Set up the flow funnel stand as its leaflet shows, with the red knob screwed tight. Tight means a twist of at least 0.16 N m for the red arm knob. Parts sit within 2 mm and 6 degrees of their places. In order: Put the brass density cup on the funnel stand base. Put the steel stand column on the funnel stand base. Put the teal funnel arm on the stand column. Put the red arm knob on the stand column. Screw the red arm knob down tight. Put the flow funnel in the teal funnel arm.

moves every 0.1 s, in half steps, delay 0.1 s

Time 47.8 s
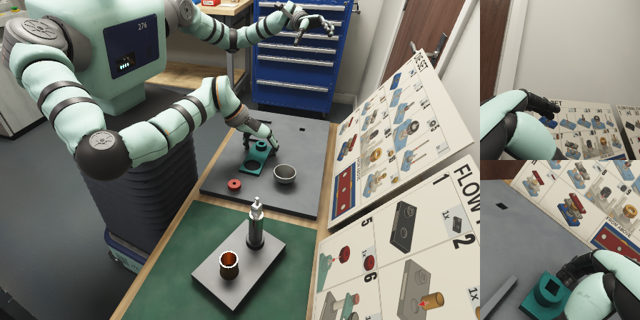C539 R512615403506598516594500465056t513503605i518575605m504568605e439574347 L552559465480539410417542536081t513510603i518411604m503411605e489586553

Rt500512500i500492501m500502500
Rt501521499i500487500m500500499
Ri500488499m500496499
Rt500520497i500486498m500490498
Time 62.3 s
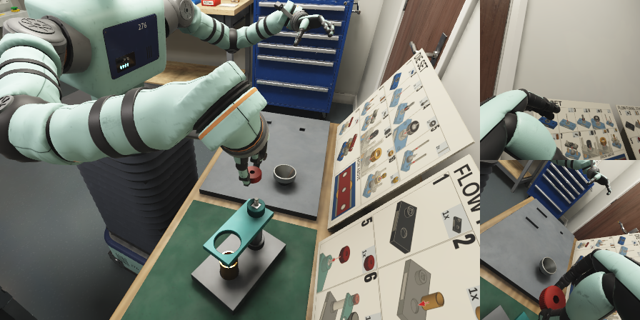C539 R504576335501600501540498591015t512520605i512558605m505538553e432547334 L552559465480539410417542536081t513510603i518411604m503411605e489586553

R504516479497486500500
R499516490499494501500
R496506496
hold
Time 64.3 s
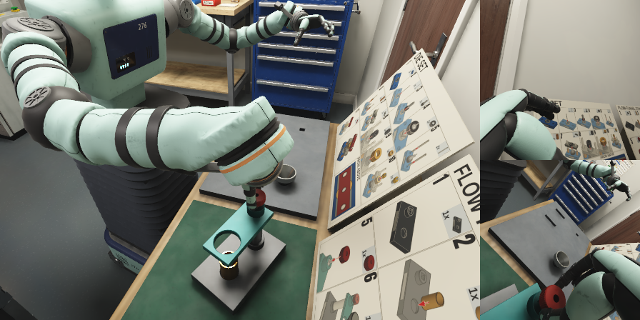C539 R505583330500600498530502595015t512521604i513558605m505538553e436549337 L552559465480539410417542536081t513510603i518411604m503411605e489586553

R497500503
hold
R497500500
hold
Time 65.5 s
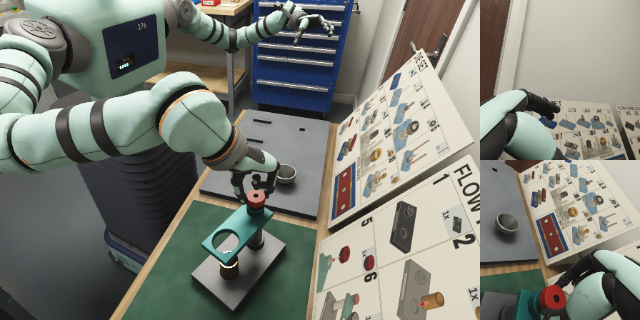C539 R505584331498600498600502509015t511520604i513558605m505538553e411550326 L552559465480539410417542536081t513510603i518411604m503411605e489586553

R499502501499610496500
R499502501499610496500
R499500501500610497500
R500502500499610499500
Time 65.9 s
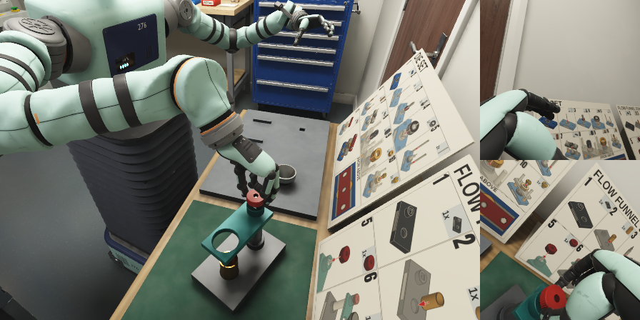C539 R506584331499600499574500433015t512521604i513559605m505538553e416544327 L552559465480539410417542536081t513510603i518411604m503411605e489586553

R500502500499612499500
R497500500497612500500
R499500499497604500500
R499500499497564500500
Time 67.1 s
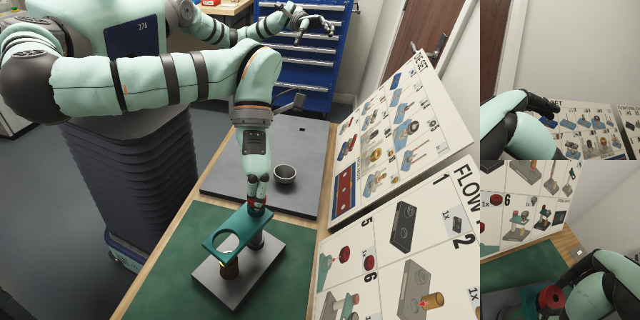C539 R506584331499600500506500400016t513520604i513560606m505538553e431539334 L552559465480539410417542536081t513510603i518411604m503411605e489586553

R496498499501394499500t499498500i500502500
R496496499501390499500t499497500i500502500
R496496499500390497500t500495500i501504500
R497496500500390497500t500496500i500502500m500499502
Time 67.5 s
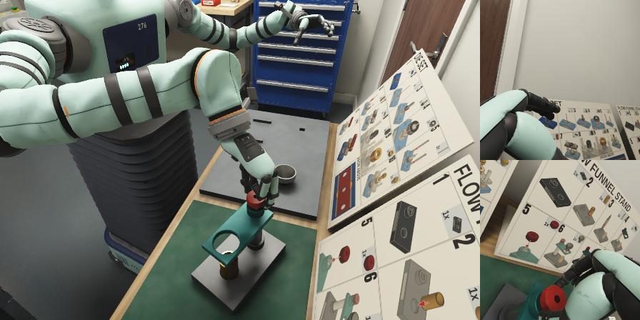C539 R506584330499600500577501436021t512517604i513563606m505538553e415546327 L551559465480539410417542536081t513510603i518411604m503411605e489586553

R500496500500388497500m500500505
R499498499501388499500m500500505
R499498499501390499500m500500505
R499496499503392497500m500500505
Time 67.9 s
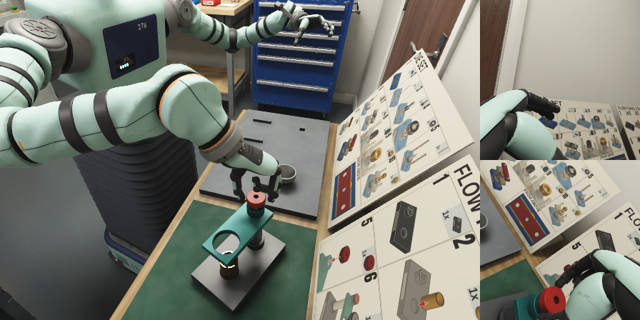C539 R506584330499600499599501514023t512514604i513564606m505537558e411551326 L552559465480539410417542536081t513510603i518411604m503411605e489586553

R499496501501390499500m500499504
R499496501501390499500
R497498503501390499500
R499496504500398500500m500500501
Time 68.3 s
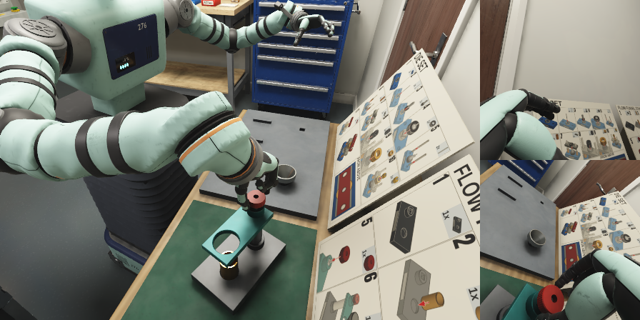C539 R506584330500600501556499583023t512514604i513564606m505536562e427553332 L552559465480539410417542536081t513510603i518411604m503411605e489586553

R499496504499436501500
R497496503497476500500
hold
R494496500
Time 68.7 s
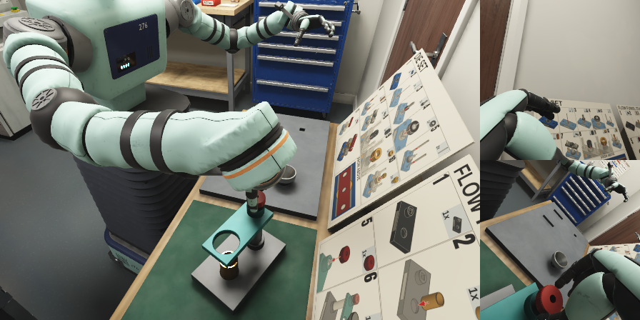C539 R506583331501600500530500595023t512514604i513564606m505536562e437550338 L552559465480539410417542536081t513510603i518411604m503411605e489586553

hold
hold
Rt501506500i500493500
R497496503501508501500t500511500i500488500
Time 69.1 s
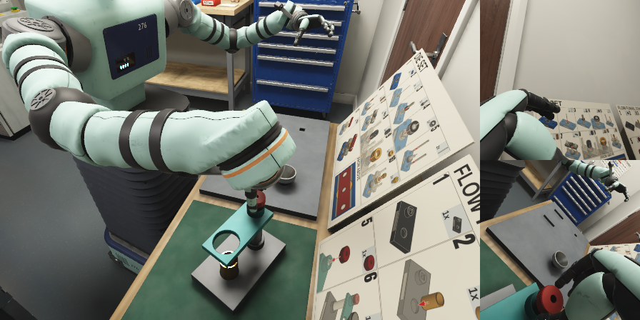C539 R506584330500600500530500595022t512515604i513563606m505536562e437550338 L552559465480539410417542536081t513510603i518411604m503411605e489586553

R496498501500548503500t500503500i500496499
R494500497499588501500t501507499i501493498m500500498
R493498499499606499500t502511498i501491497m500500497
R494496500500610497500
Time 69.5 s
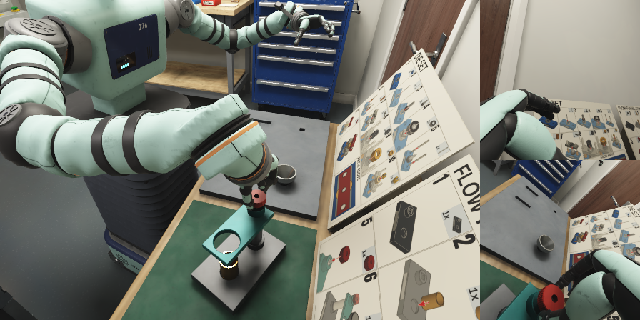C539 R506584330498600499576502565015t512519605i513557605m505537561e421553329 L552559465480539410417542537081t513510603i518411604m503411605e489586553

R497496500500610497500t502512498i501490498m500500497
R499496501501610499500t502511497m500500497
R499498501501610499500
R499498501500610497500m500500497
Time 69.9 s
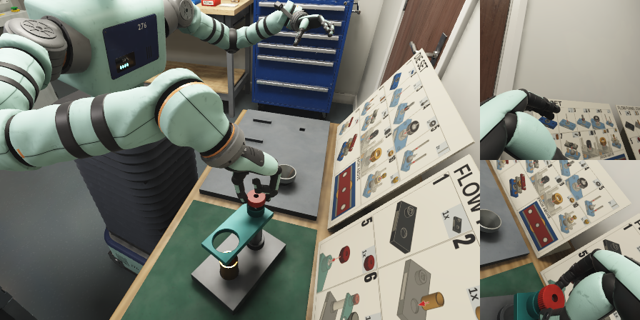C539 R506584330498600500599502488014t512520604i513558605m505537557e410548326 L552559465480539410417542536081t513510603i518411604m503411605e489586553

R499498501499610499500
R497498500499610499500
R497498500499610499500t503510498i501489497m500500498
R497496500499610501500
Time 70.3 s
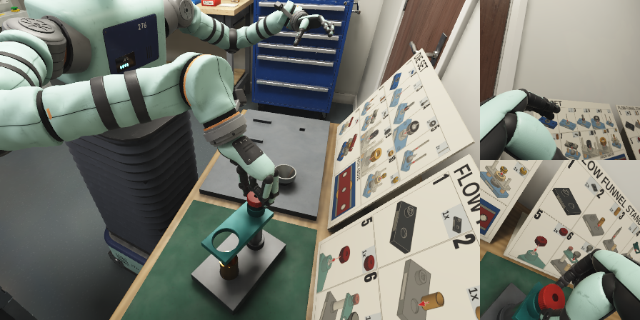C539 R506584330500600501558501419014t512520604i513558605m505537555e419543328 L552559465480539410417542536081t513510603i518411604m503411605e490586553

R497498500497612503500
R497496500496604501500m500501498
R499494501496564501500
hold
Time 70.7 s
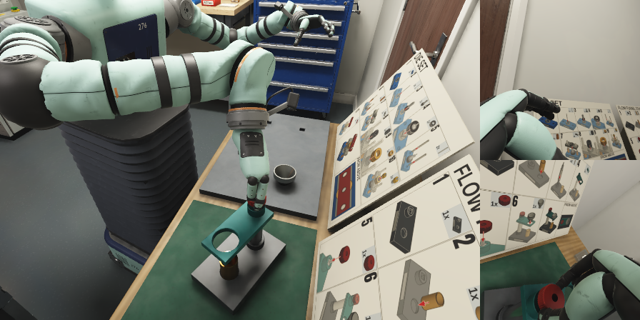C539 R506584330500600500494500400015t513520604i513557605m505537553e434537336 L552559465480539410417542536081t513510603i518411604m503411605e489586553

R496496499500504500500t502509498i501492498
R496496499t502506499i500495499
Rt502505499i500496499m500500502
Rt501503500i500498500m500500501
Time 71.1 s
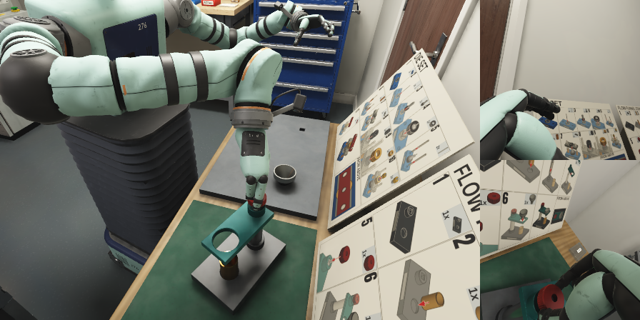C539 R506584330500600500492500400015t513519604i513558605m505538553e434537336 L552559465480539410417542536081t513510603i518411604m503411605e489586553

R497494500t500501500i500499500m500500499
R497494500500476500500t500499500i501500500m500500499
R497498500500432500500t500499500i500501500
R496498499501400499500t500498500i501502500
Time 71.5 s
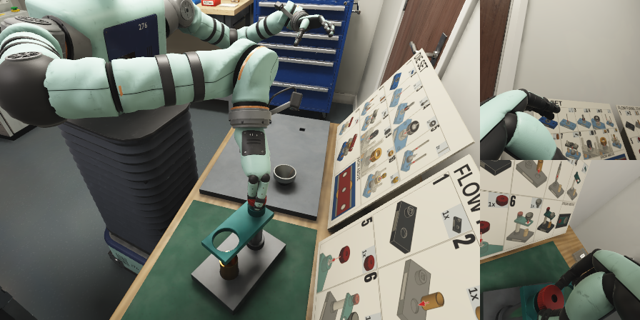C539 R506584330499600500516500401018t513518605i513559606m505538552e429540333 L552559465480539410417542536081t513510603i518411604m503411605e489586553

R496498499501390499500t500497500i500502500
R497498500501390499500t499496500i500503500
R497496500501390499500t500497500
R499496499501390496500m500499502
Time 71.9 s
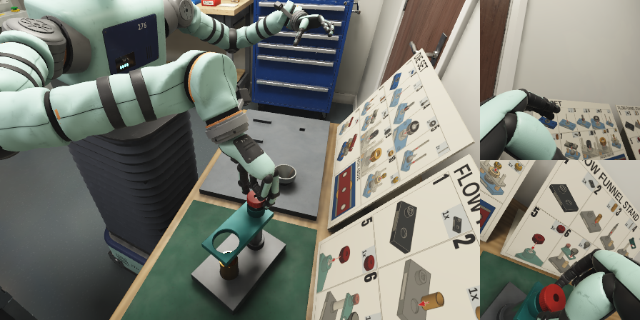C539 R506584330498600500583502445023t512515605i513562606m505538553e414546326 L552559465480539410417542536081t513510603i518411604m503411605e489586553

R499496499501390496500m500500505
R499496499501390499500i500501500m500500506
R500496500501392499500m500500505
R499498501503392497500m500500505
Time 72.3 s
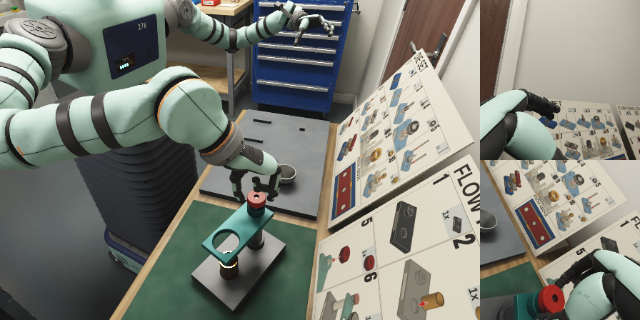C539 R506583330499600499597501524023t513514605i513564606m505537558e412552326 L552559465480539410417542536081t513510603i518411604m503411605e489586553

R499498501503390500500
R499496501501390499500m500500503
R497496503501390499500
R497496503500414500500
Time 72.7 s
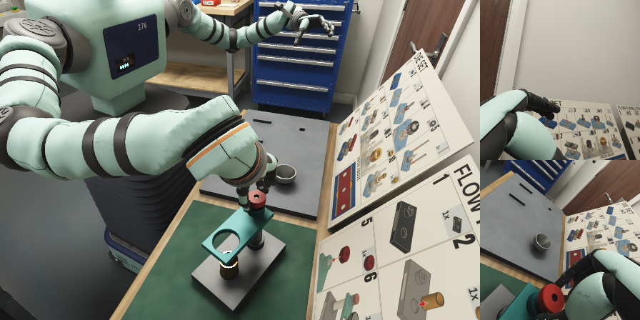C539 R506584330500600501548499588024t513514605i513564606m505537562e430552334 L552559465480539410417542536081t513510603i518411604m503411605e489586553

R499496504499458501500
hold
hold
hold
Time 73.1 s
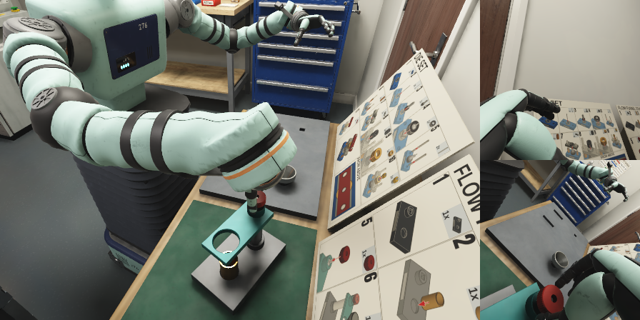C539 R506584330500600501531500595024t513514605i513564606m505537562e437550338 L552559465480539410417542536081t513510603i518411604m503411605e489586553

hold
Rt500503500i500496500
R499496501499508499500t500509500i500491500
R496498501499546499500t500508500i500492500
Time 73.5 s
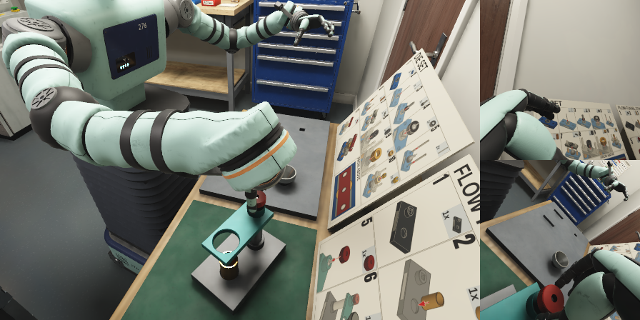C539 R506584331500600500533500594020t513516605i513561606m505537562e436550337 L552559465480539410417542536081t513510603i518411604m503411605e489586553

R494498500500588500500t500506499i500495499m500500499
R494498500500606500500t501508498i501493498m500500497
R496498499501610499500t503510498i501491497
R497498500501610499500t503509498m500500497
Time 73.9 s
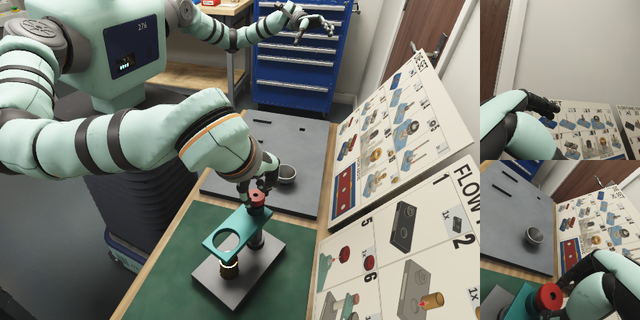C539 R506584330499600499588502548015t511520604i513558605m505537560e416553328 L551559465480539410417542537081t513510603i518411604m503411605e489586553

R497498503500610497500t503511498i501489497m500500497
R499498504500610497500
R499496504501610499500m500500497
R499498501500610500500
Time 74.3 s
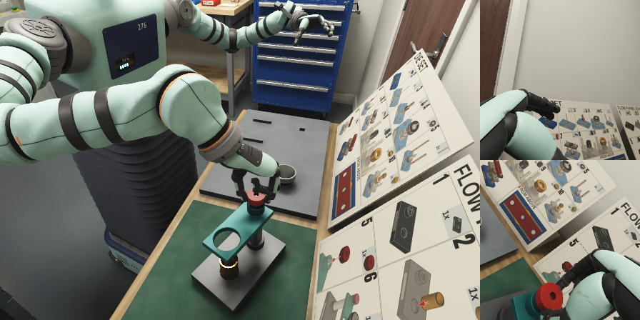C539 R506584330499600501595501468014t511520604i513557605m505537557e411547326 L551559465480539410417542536081t513510603i518411604m503411605e489586553

R500498500499610499500
R500498500499612499500t503511498m500500498
R500498500497612500500
R500498500496610501500
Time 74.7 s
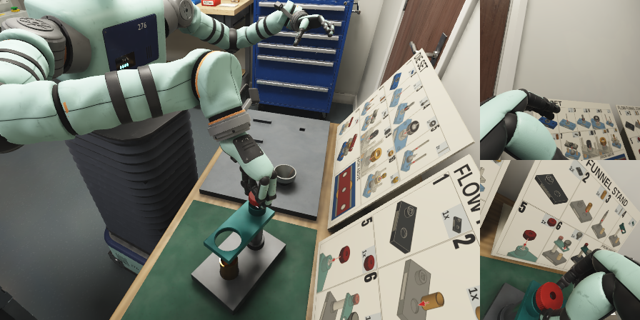C539 R506584330500600501540501408014t511520604i512557605m506537555e424542330 L552559465480539410417542536081t513510603i518411604m503411605e489586553

R497496500496602501500m500501498
R497496500497564500500
R499496499497524500500
R497496497499506501500
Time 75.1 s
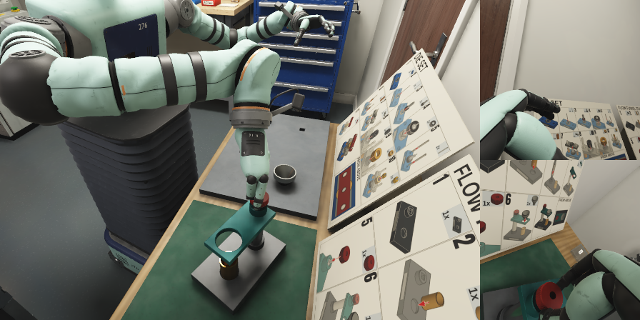C539 R506584330501600500492500400015t512520604i512557605m506538553e434537336 L552559465480539410417542536081t513510603i518411604m503411605e489586553

hold
hold
R497496500t503509498i501493498
R497494500500492500500t501503500i500498500
R499496499500454500500t500499500i500501500
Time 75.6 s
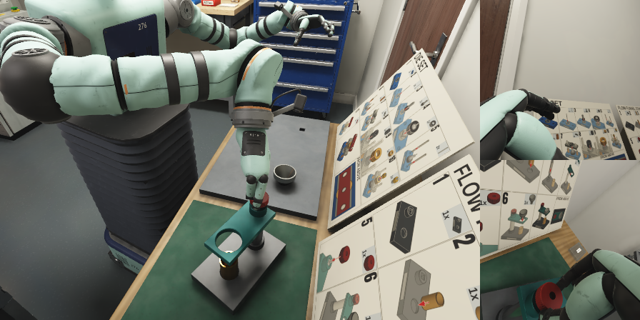C539 R506584330500600500492500400015t512520604i512557605m506538553e434537336 L552559465480539410417542536081t513510603i518411604m503411605e489586553

R499498499500412500500t500498500i500501500e440530464
R497498500501394499500t499498500i500501500
R497498500501390499500t499497500i500502500
R497496500501390499500t500495500i501503500m500500501
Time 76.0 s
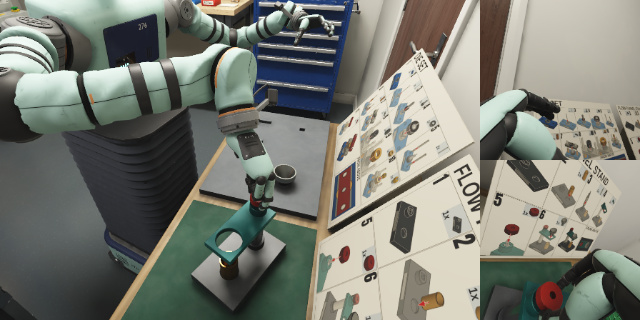C539 R506584330499600500554501416018t512518605i512560605m506538553e419543328 L552559465480539410417542536081t513510603i518411604m503411605e489586553

R499496501501390499500t501496500i501504500m500499505
R497496500501390499500t501498500
R497498500503390497500i500502500m500500505
R499498499503390497500m500500505
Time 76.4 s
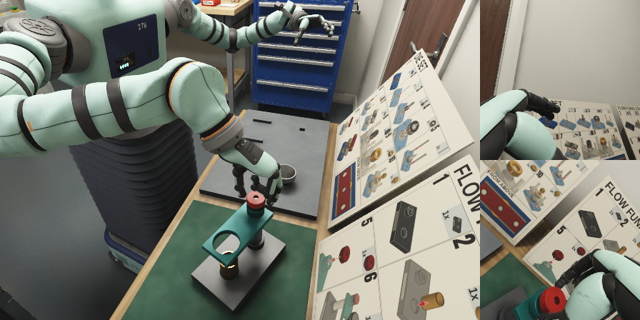C539 R506584330498600499599502483023t512514605i513563605m506537557e410548325 L552559465480539410417542536081t513510603i518411604m503411605e489586553

R500496500503390497500
R499496501503392500500m500499504
R499498501501390499500
R500496503501390499500
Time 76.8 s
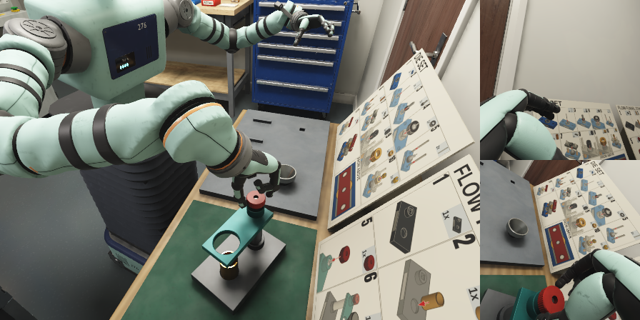C539 R506584330499600499579501561023t512514605i513564605m506537562e422553330 L552559465480539410417542536081t513510603i518411604m503411605e489586553

R499496504500398500500
R497496506499436501500
R496496504499476501500
hold
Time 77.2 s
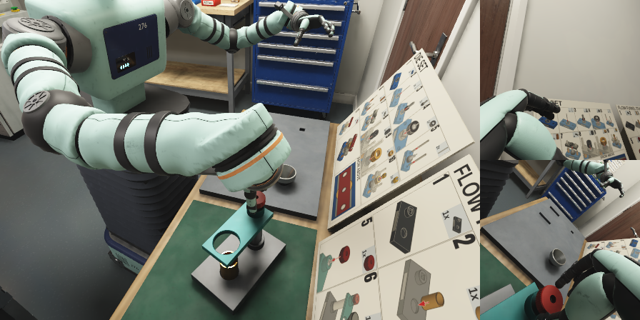C539 R506584331500600501531499595023t512514605i513564605m506536563e436550338 L552559465480539410417542536081t513510603i518411604m503411605e489586553

hold
hold
hold
R499498501
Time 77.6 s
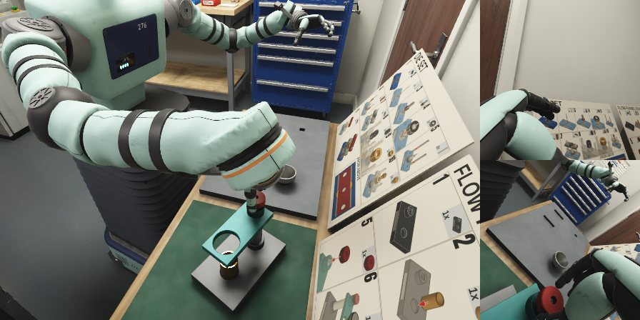C539 R506584331500600500531500595023t512514605i513564605m506536563e437549338 L552559465480539410417542536081t513510603i518411604m503411605e489586553

R497498500
hold
hold
Rt500503500i500498500
Rt500509500i500492500
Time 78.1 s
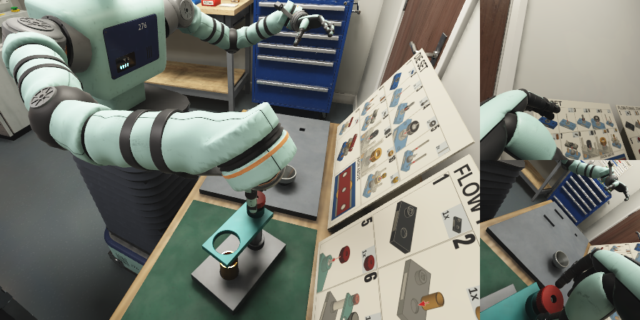C539 R506584330500600500531500595023t512515605i513564605m506536563e437549338 L552559465480539410417542536081t513510603i518411604m503411605e489586553

Rt500512500i500488500
Rt500504499i500497500m500500499
Rt501508498i501493498m500500498
Rt502511497i502490497m500500497
R496498501500508500500
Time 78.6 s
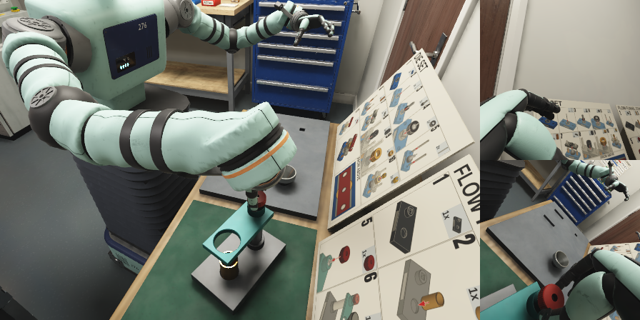C539 R506584330500600500531500595014t512520604i513558605m506536561e437549338 L552559465480539410417542536081t513510603i518411604m503411605e489586553

R496498501500546500500t501511498i501490498m500500497
R496496499500588500500m500500497
R493496499500606500500
R494498500500610497500t502511497m500500497
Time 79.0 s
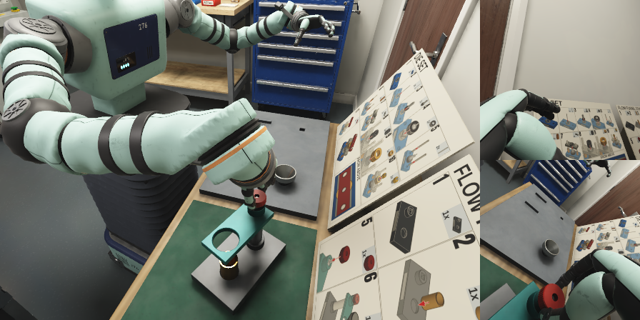C539 R506584330499600499568501573014t512521605i513558605m506536558e421553329 L552559465480539410417542537081t513510603i518411604m503411605e489586553

R497498500500612497500
R499498501501610499500
R499498501501610499500m500500498
R499498501500610497500
